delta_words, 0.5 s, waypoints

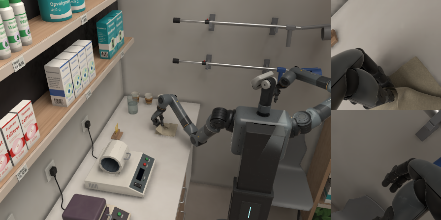R 730 1055 1827, 0 100 0, -6 0 100, 60, tips 17 8 124, 27 85 124, 6 85 125, -13 40 67. L -31 1285 1832, 34 94 -7, 92 -34 -17, 0, tips 16 -38 124, 24 -53 126, 6 -52 125, -13 -41 60. Camera 2238, 0 54 84, 100 0 0

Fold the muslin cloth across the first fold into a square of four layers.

R right 0 open 1t500500500i500500500m500499500r500500500 L left 3 down 15t501490497i500506498m500503498r500500500
